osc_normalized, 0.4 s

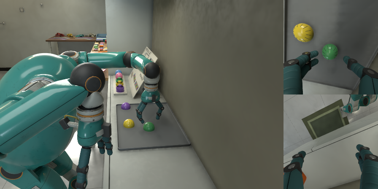R 250 -480 168, 0 0 -100, 36 93 0, 126, tips 0 -75 146, 12 74 147, -12 74 147. L 472 -53 61, 0 0 -100, 98 21 0, 64, tips 0 41 145, 12 -40 146, -12 -40 146. Base. Camera 301 -908 543, 14 91 -38, 99 -14 2

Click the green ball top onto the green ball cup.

[0.000, 0.000, 0.000, 0.000, 0.000, 0.000, -1.00, 0.000, 0.000, 0.000, 0.000, 0.000, 0.000, 0.000, 0.000, 0.000, -0.024, -0.005, -0.188, 0.000, 0.000, 0.000, -0.03, 0.000, 0.000, 0.000, 0.000, 0.000, 0.000, 0.000, 0.000, 0.000, 0.000, 0.000, 0.000]
